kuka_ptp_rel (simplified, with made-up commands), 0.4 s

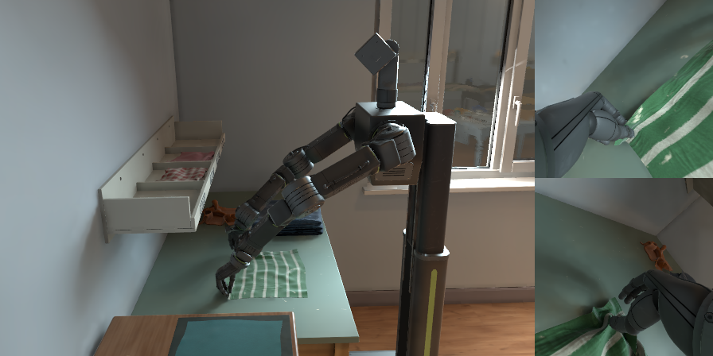R joints 56 10 -92 50 32 -79 120, 579 -147 33, 0 0 -100, 47 -88 0, 30, tips 13 18 105, 17 60 105, 3 61 106, -11 61 102, -23 62 92. L joints 70 23 -124 66 35 -30 87, 584 145 26, -5 1 -100, -99 10 5, 0, tips 13 -34 106, 14 -44 106, 4 -42 106, -11 -39 103, -24 -40 92. Torso joints 827. Base. Camera 425 1528 867, 1 -95 -31, -100 -1 -2

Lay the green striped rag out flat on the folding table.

R: PTP_REL {A1 0.93, A2 4.21, A3 -1.24, A4 7.52, A5 -1.41, A6 0.24, A7 -2.35}
R: GRIP(29.9)
